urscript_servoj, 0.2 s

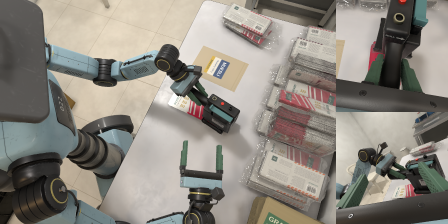R joints 8 27 14 109 -73 72 -39, 445 -238 238, 43 90 2, 86 -40 -31, 95. L joints 33 -5 -24 92 30 -85 156, 526 -43 114, 36 -57 -73, -85 -53 0, 32. Torso joints 230. Camera 363 -384 999, 3 36 -93, 93 -35 -10
servoj([0.1462, 0.4683, 0.2525, 1.8970, -1.2684, 1.2490, -0.6787]) # right
rq_move(35) # right
servoj([0.5791, -0.0839, -0.4214, 1.6074, 0.5254, -1.4845, 2.7269]) # left
rq_move(181) # left
set_torso([0.230])

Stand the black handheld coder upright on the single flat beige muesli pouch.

servoj([0.2375, 0.4418, 0.1694, 1.8054, -1.2891, 1.2163, -0.5576]) # right
servoj([0.5851, -0.0261, -0.3502, 1.6018, 0.5608, -1.4668, 2.7045]) # left
rq_move(255) # left
